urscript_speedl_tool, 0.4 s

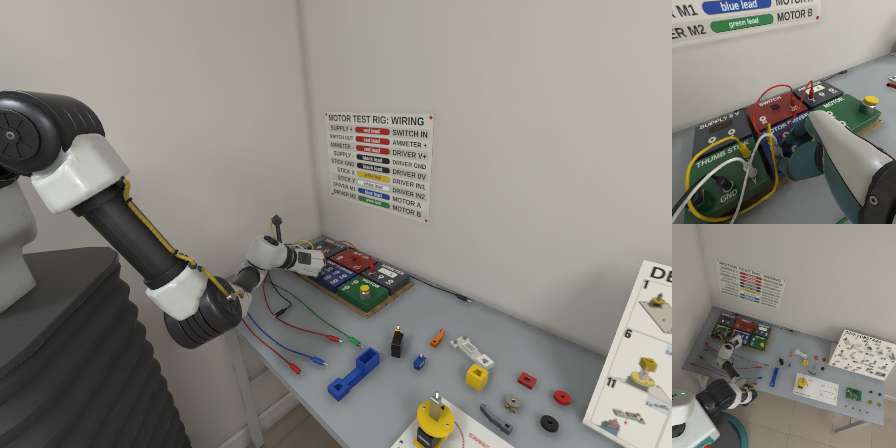R -103 530 879, 3 75 66, 100 0 -4, 0, tips 17 36 124, 16 55 125, 7 45 63, -10 43 56, -22 42 51. Base. Camera 580, -3 41 91, 100 7 0

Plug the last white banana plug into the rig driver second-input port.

speedl(in_tool([-0.010, 0.001, 0.006, 0.00, 0.00, 0.00]), a=5)
rq_move(255)
set_thumb([0.000, 0.000, 0.000])
set_index([0.000, 0.000, 0.000])
set_middle([0.000, 0.000, 0.000])
set_ring([0.000, 0.000, 0.000])
set_little([0.000, 0.000, 0.000])
set_base([0.000, 0.000, 0.000])
